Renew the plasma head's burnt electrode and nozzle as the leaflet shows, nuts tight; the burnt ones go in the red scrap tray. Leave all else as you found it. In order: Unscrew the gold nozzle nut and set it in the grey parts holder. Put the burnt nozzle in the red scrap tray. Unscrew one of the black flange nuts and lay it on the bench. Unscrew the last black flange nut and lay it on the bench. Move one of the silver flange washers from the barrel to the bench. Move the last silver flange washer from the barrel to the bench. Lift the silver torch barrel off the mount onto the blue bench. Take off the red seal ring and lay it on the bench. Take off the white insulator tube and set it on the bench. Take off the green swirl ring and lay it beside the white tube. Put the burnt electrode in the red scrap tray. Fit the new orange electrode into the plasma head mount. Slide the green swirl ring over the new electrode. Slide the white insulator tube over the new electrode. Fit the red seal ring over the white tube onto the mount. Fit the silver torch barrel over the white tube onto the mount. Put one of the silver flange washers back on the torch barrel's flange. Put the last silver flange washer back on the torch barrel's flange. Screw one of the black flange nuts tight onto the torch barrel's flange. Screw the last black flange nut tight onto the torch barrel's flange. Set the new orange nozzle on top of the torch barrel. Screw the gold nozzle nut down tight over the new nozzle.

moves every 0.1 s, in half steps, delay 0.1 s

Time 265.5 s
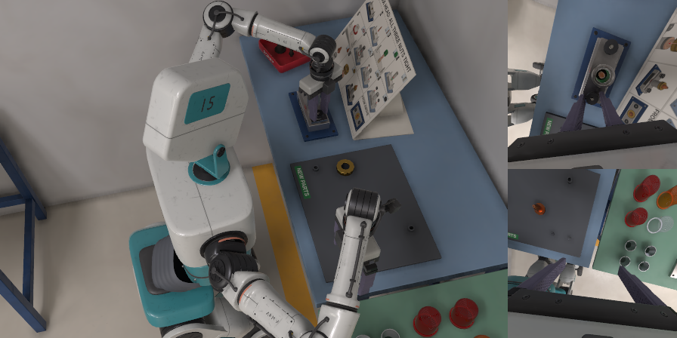C554 R547820403500600500532500405128e524783338 L537846545500600500577500564028e467772571

L500500500
hold
L500500500500508500500
L500500500500546500500
L500500500500588500500
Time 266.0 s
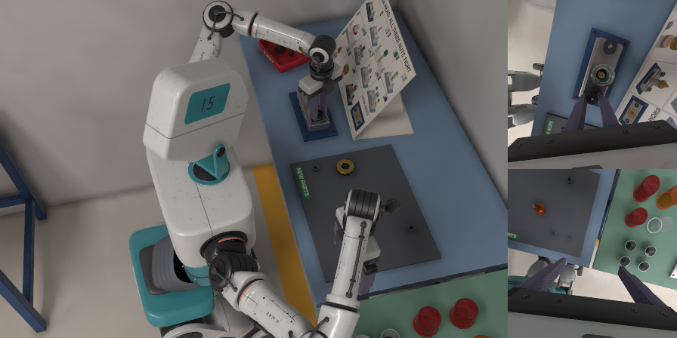C554 R547820403500600500532500405128e524783338 L537846545500600500578500562027e467772571

L500500500500606500500e502514507
L500500500500608500500
L500500500500610500500
L500500500500610500500
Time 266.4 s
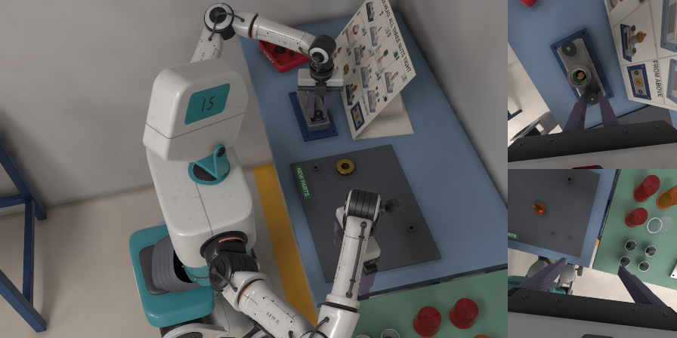C554 R547820403500600500532500405128e524783338 L537846545500600500599500484027e467775573

L500500500500610500500e501512506
L500500500500610500500
L500500500500610500500
L500500500500610500500
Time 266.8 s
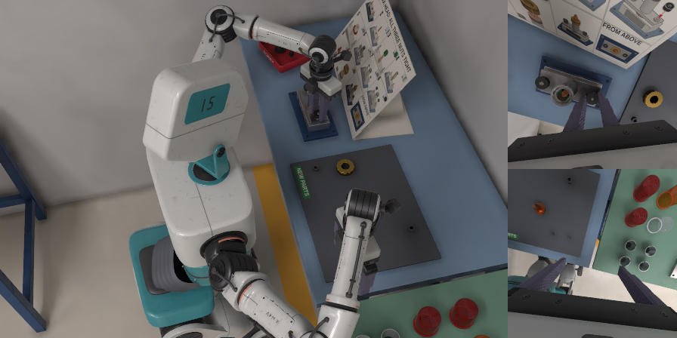C554 R547820403500600500532500405128e524783338 L537846545500600500554500416027e468779574

L500500500500610500500e502510504
L500500500500610500500
L500500500500610500500
L500500500500610500500e503510503
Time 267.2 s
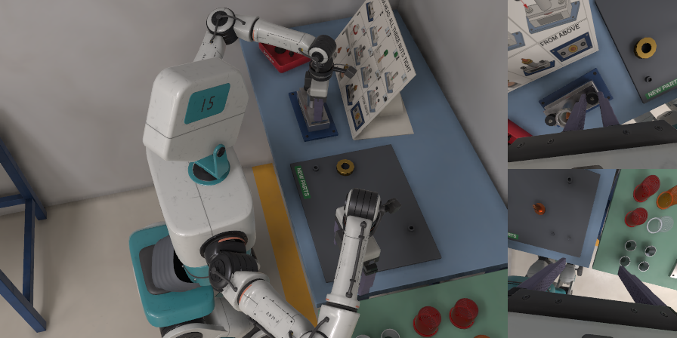C554 R547820403500600500532500405128e524783338 L537846545500600500474500404027e468782576

L500500500500610500500
L500500500500610500500
L500500500500610500500
L500500500500610500500e502506501
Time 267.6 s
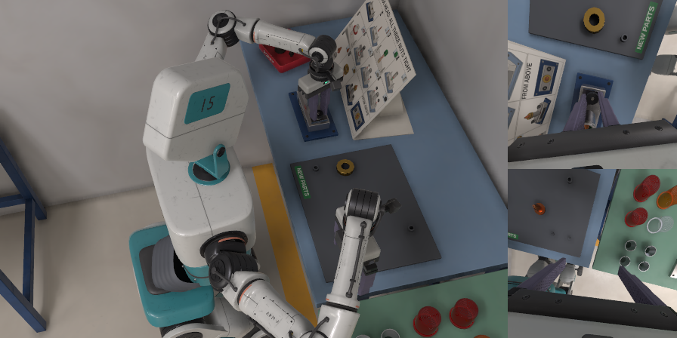C554 R547820403500600500532500405128e524783338 L537846545500600500411500455027e469785576

L500500500500610500500
L500500500500610500500
L500500500500610500500
L500500500500610500500e502506501
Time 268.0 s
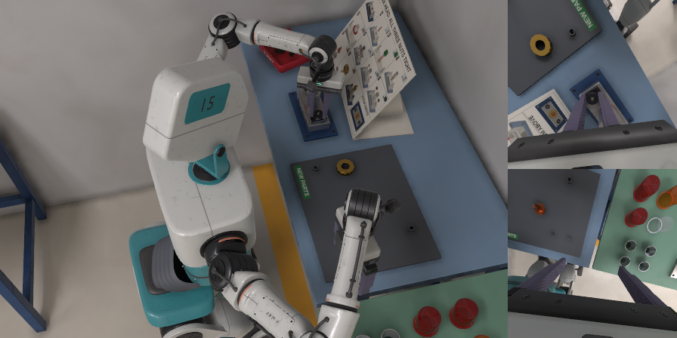C554 R547820403500600500532500405128e524783338 L537846545500600500403500526027e469787577

L500500500500610500500
L500500500500610500500
L500500500500610500500
L500500500500602500500e499506502
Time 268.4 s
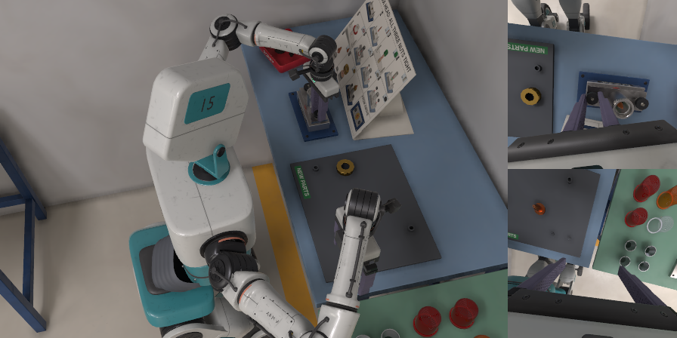C554 R547820403500600500532500405128e524783338 L537846545500600500464500593027e470789577

L500500500500572500500
L500500500500538500510
L500500500500516500508
hold
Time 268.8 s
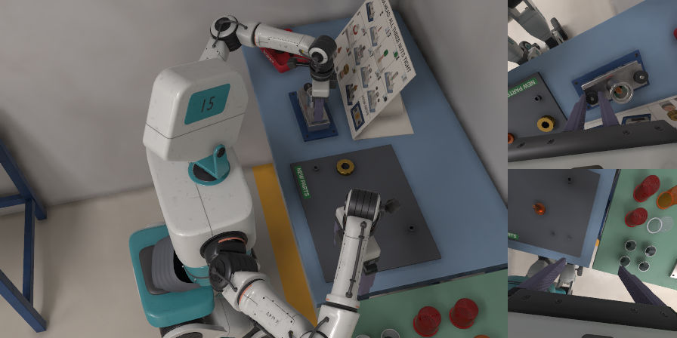C554 R547820403500600500532500405128e524783338 L537846545500600500509500600027e470790578

hold
hold
hold
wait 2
L500500500500454500500
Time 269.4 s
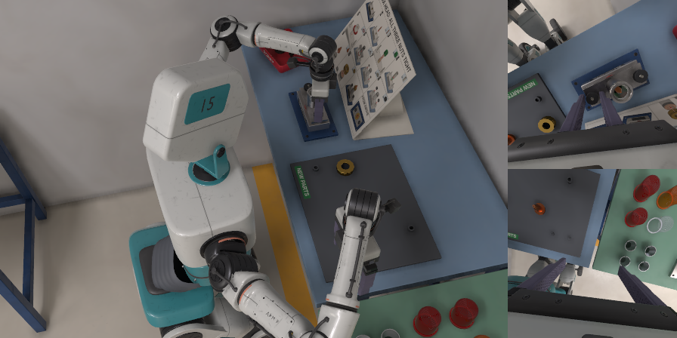C554 R547820403500600500532500405128e524783338 L537846545500600500510500600035e470790578

L500500500500406500500
L500500500500390500500e496488499
L500500500500390500500
L500500500500390500500
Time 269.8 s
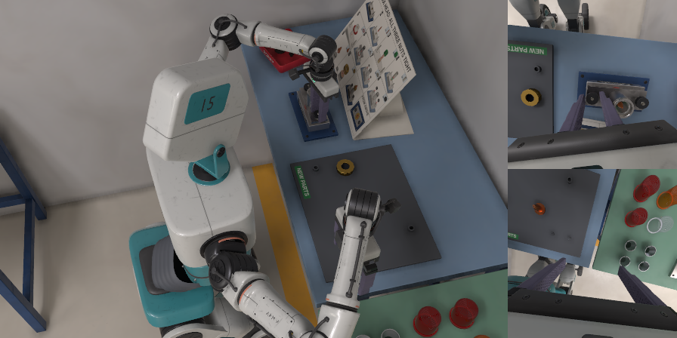C554 R547820403500600500532500405128e524783338 L537846545500600500447500585035e470789577

L500500500500390500500e497488497
L500500500500390500500
L500500500500392500500
L502500501500392500500
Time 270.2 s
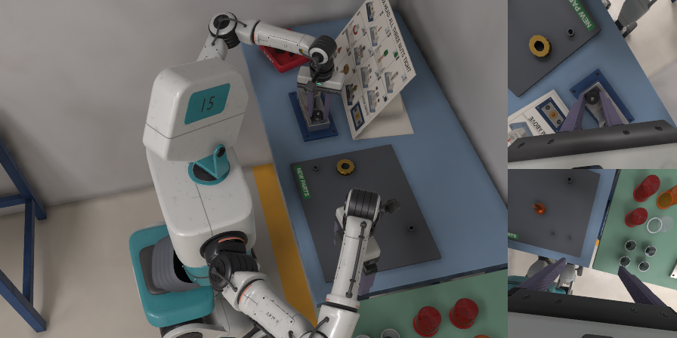C554 R547820403500600500532500405128e524783338 L537846545500600500402500517035e470787577

L500500500500390500500e494486498
L500500500500390500500
L500500500500390500500
L500500500500390500500
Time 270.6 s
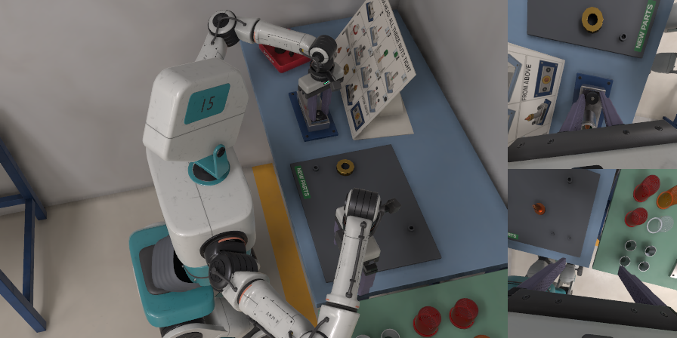C554 R547820403500600500532500405128e524783338 L537846545500600500415500448035e469784576

L500500500501390498500e495484496
L500500500501390498500
L498500499500390500500
L500500500500390500500e497486495
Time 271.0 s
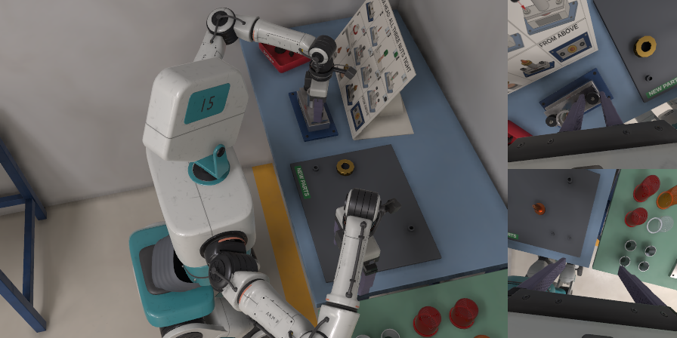C554 R547820403500600500532500405128e524783338 L537846545500600500492500400035e468782576

L500500500500390500500
L500498500500392500500
L500500500500392500500e497484495
L500500500500390500500
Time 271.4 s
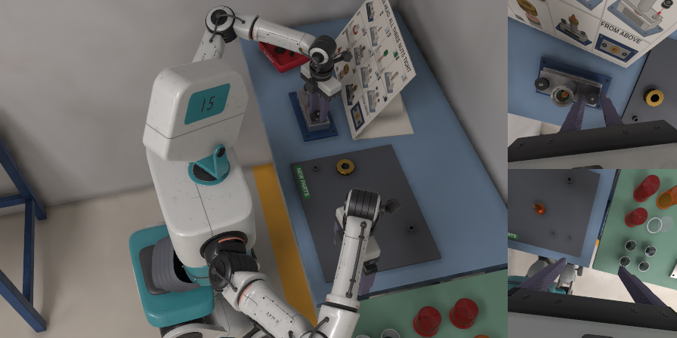C554 R547820403500600500532500405128e524783338 L537846545500600500568500427035e468779575

L500500500500390500500
L500500500500390500500
L500500500500390500500e498480490
L500500500500390500500
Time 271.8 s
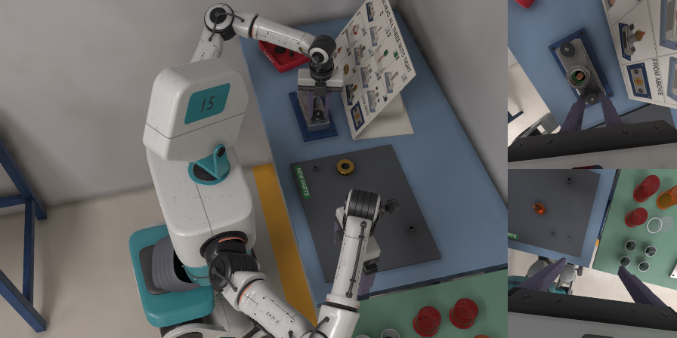C554 R547820403500600500532500405128e524783338 L537846545500600500600500491035e467776573

L500500500500396500500
L500500500500428500500
L500500500500464500464
L500500500500486500500
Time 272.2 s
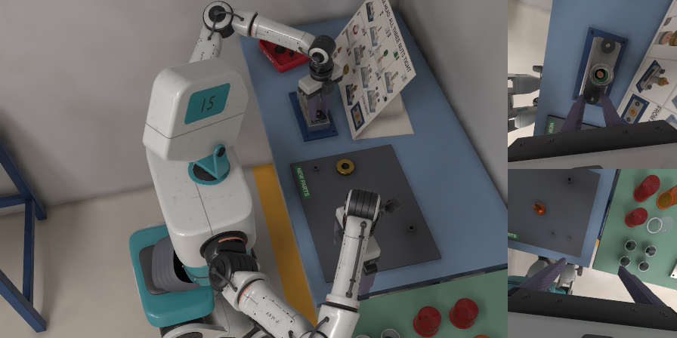C554 R547820403500600500532500405128e524783338 L537846545500600500579500561035e467773572

hold
hold
hold
hold
L500500500500508500500
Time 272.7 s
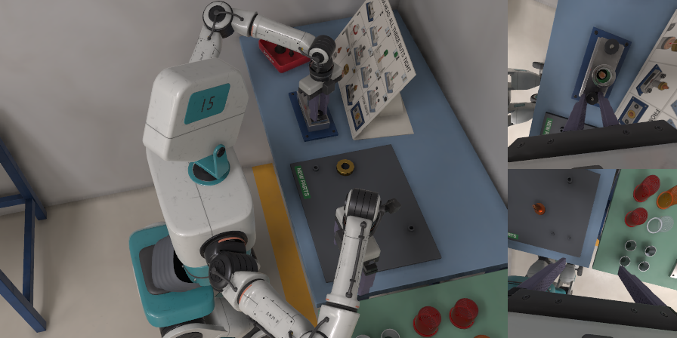C554 R547820403500600500532500405128e524783338 L537847545500600500577500564028e467772572

L500500500500546500500
L500500500500588500500e503512505
L500500500500606500500
L500500500500610500500
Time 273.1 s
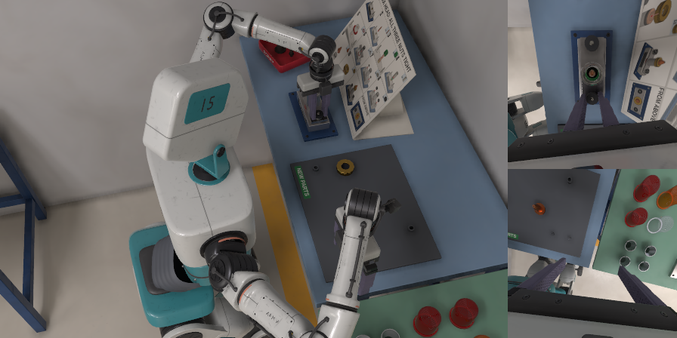C554 R547820403500600500532500405128e524783338 L537847545500600500594500534028e467774572

L500500500500610500500
L500500500500610500500e502510504
L500500500500610500500
L500500500500610500500
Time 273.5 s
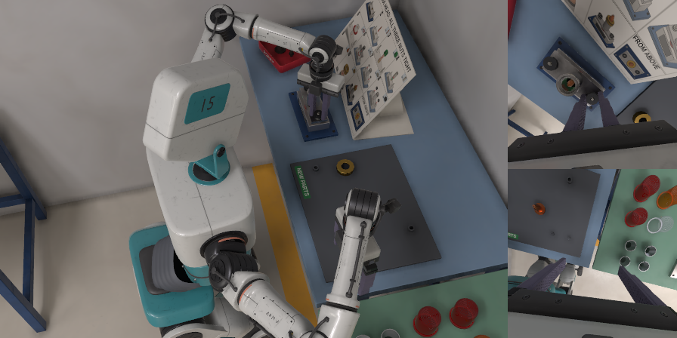C554 R547820403500600500532500405128e524783338 L537847545500600500588500453028e468777574

L500500500500610500500
L500500500500610500500
L500500500500610500500e500508503
L500500500500610500500
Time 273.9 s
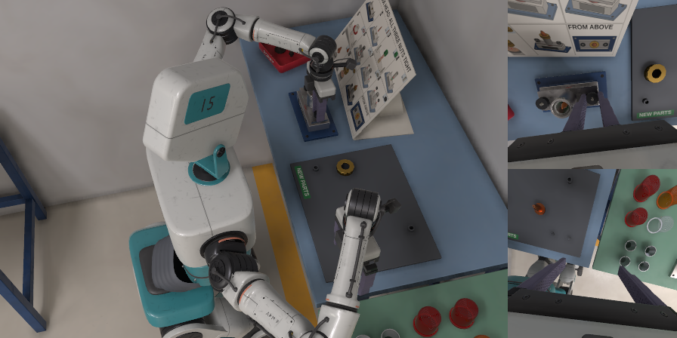C554 R547820403500600500532500405128e524783338 L537847545500600500515500401028e468781575

L500500500500610500500
L500500500500610500500
L500500500500610500500e500506503
L500500500500610500500
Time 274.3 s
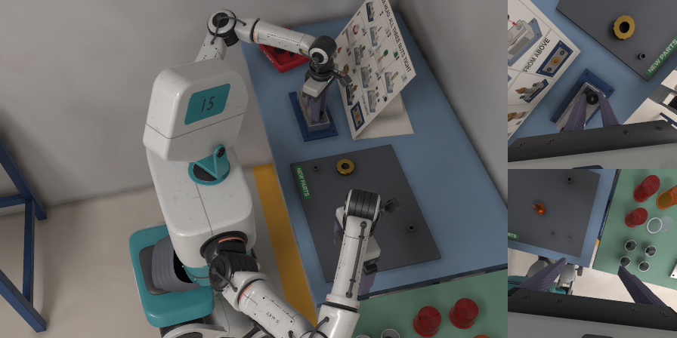C554 R547820403500600500532500405128e524783338 L537847545500600500445500417028e469784576

L500500500500610500500
L500500500500610500500
L500500500500608500500
L500500500500608500500e502506501
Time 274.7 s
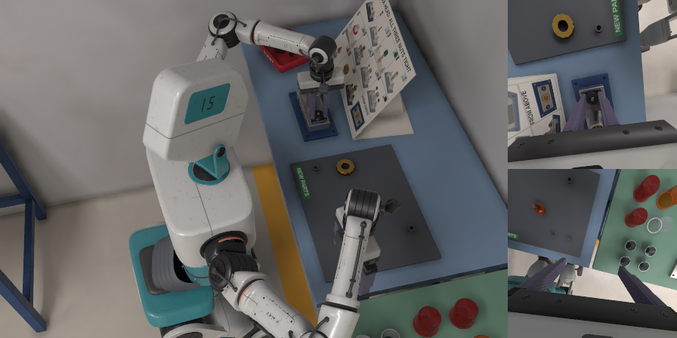C554 R547820403500600500532500405128e524783338 L537847545500600500401500485028e469786577

L500500500500610500500
L500500500500612500500
L500500500500610500500
L500500500500606500500e502506501
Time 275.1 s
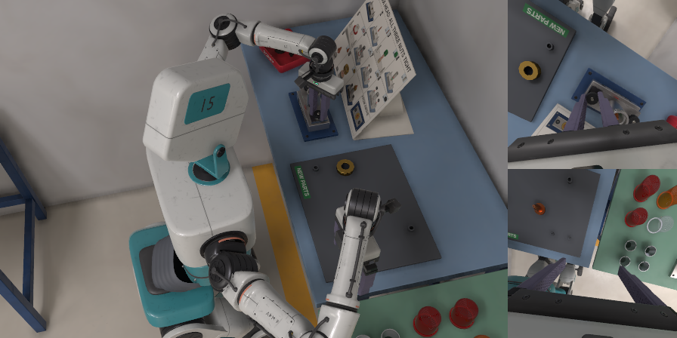C554 R547820403500600500532500405128e524783338 L537847545500600500422500563027e470788577

L500500500500586500500
L500500500500560500500
L500500500500532500500
hold
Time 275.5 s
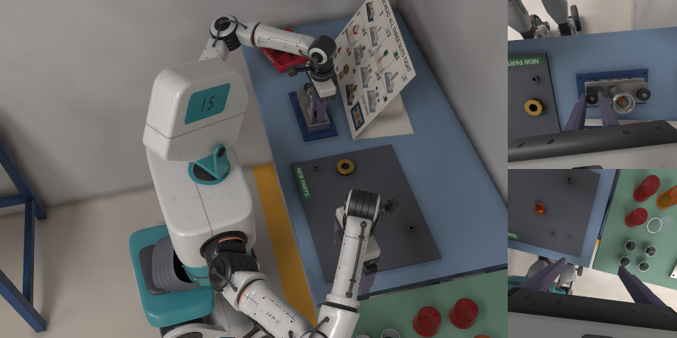C554 R547820403500600500532500405128e524783338 L537847545500600500474500597027e470790578

hold
L500500500500506500510
L500500500500506500509
hold
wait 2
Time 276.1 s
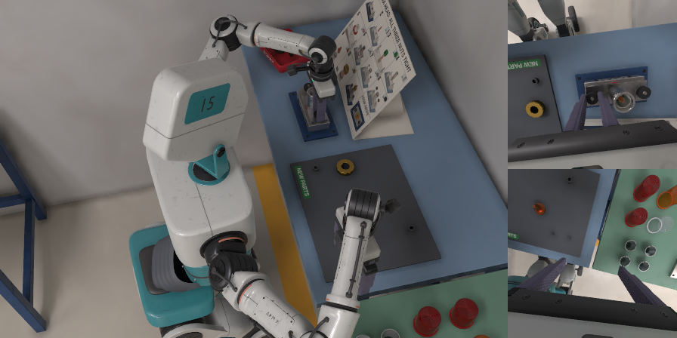C554 R547820403500600500532500405128e524783338 L537847545500600500476500597034e470790578

hold
L500496500
L500480500
L501464496500492500500
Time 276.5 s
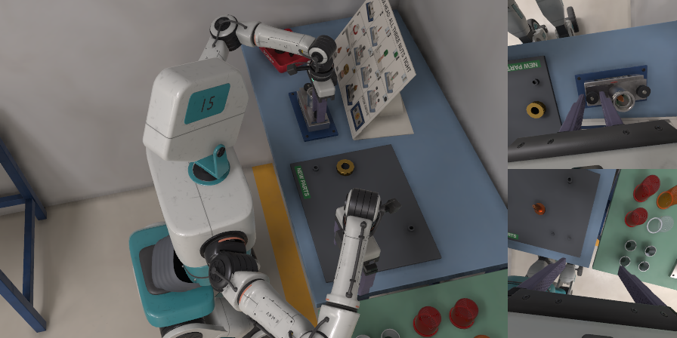C554 R547820403500600500532500405128e524783338 L537846545500600500478500598036e470790578

L511460468500454500500
L519464436500414500500e537462468
L527480413500396500500e545456457
L529496405500392500500
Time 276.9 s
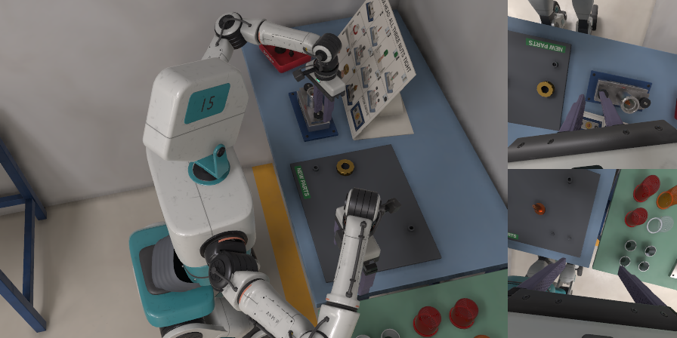C554 R547820403500600500532500405128e524783338 L539839538500600500447500585036e474784574

L530504403499392502500
L530504403498392499500
L530504403498392499500e548470438
L531504402498390499500e544468430
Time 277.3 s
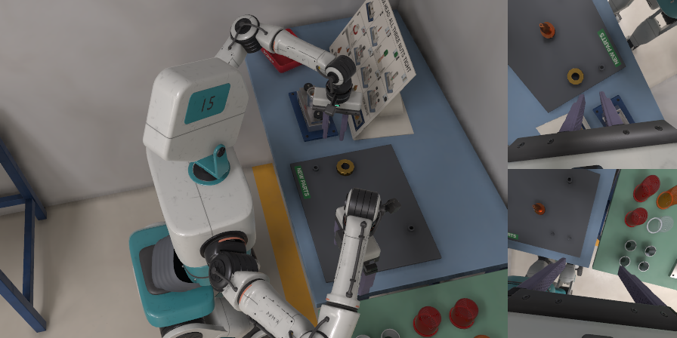C554 R547820403500600500532500405128e524783338 L547839515500600501400500509036e487778562

L531504402498390499500e544472425
L530504400498392499500
L530504403500392497500
L530504403501392498500
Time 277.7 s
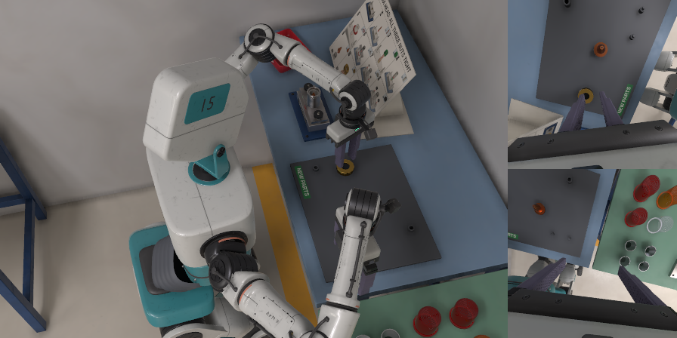C554 R547820403500600500532500405128e524783338 L553839496499600500419500441036e497771545

L530504403498392499500
L530506406498396499500
L525514422498410499500e517498419
L518522443500430497500
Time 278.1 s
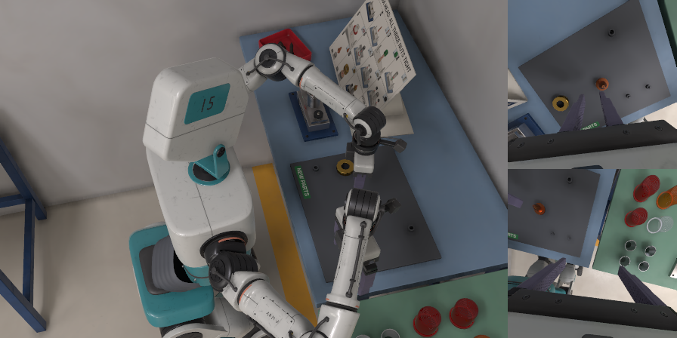C554 R547820403500600500532500405128e524783338 L560841472499600500496500400036e504770525

L510520469500460497500
L503514490
L501506498500498500500
hold
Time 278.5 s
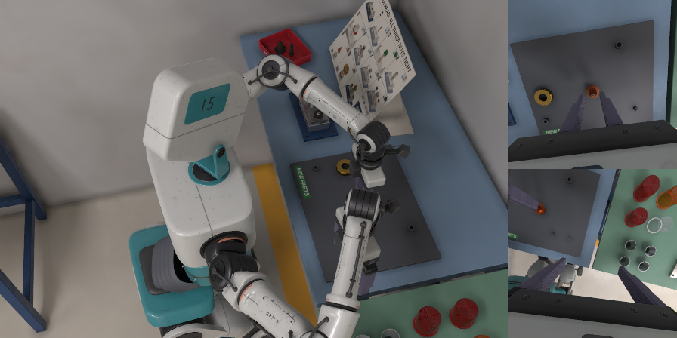C554 R547820403500600500532500405128e524783338 L562844466500600500521500402036e506770516

hold
hold
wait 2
L497520500
L494538498
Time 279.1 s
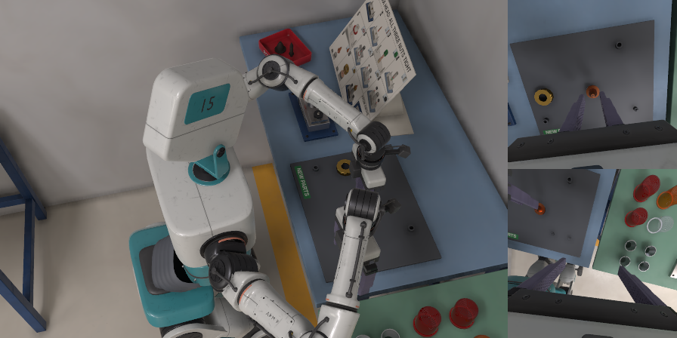C554 R547820403500600500532500405128e524783338 L562845466500600500521500402036e506770516

L497546497
L498544499
L498536499
L500522500
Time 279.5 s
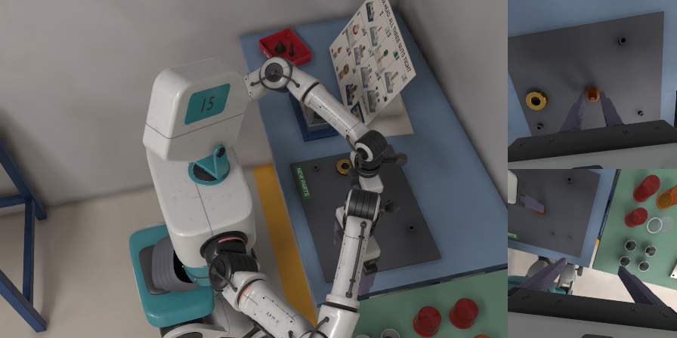C554 R547820403500600500532500405128e524783338 L562852466500600500521500402036e508773517

L500512500
hold
L500500500
L500498500500500500464
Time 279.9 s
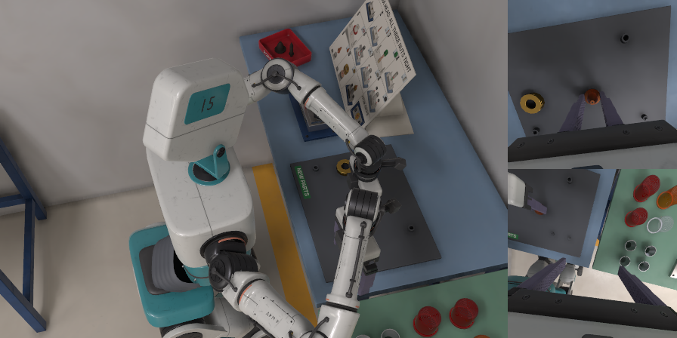C554 R547820403500600500532500405128e524783338 L562857466500600500521500402036e508775517

hold
L500500500
hold
hold
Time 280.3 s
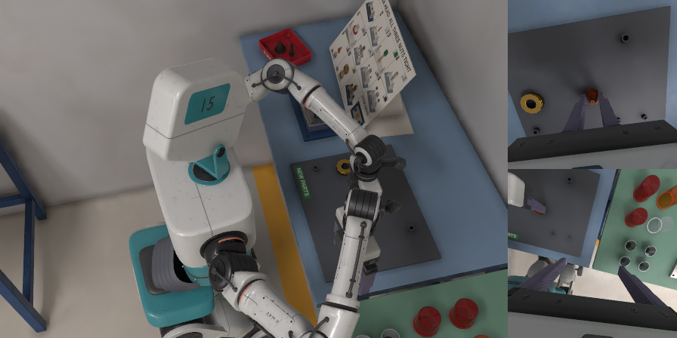C554 R547820403500600500532500405128e524783338 L562857466500600500521500402023e508775517

hold
L500498500
L500488500
L500474500
L500460500
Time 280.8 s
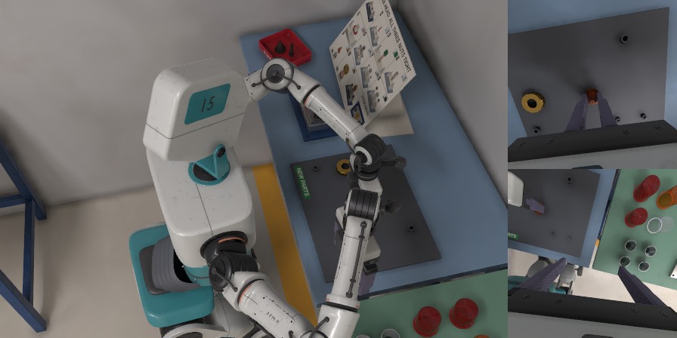C554 R547820403500600500532500405128e524783338 L562855466500600500521500402023e508774517

L498450506
L491446536500500497500
L481448570499500494500
L474456592501500493500e453458580
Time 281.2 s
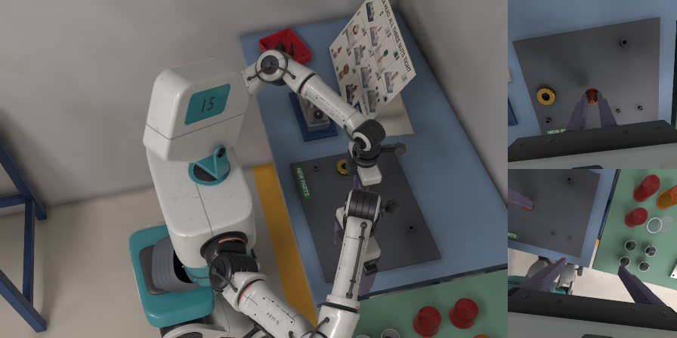C554 R547820403500600500532500405128e524783338 L560844471502600500521500402023e505770520

L472468601502500494500e448464582
L469474604503500497500e446476582
L469476604503500497500e443484580
L471476605502500494500e439490577
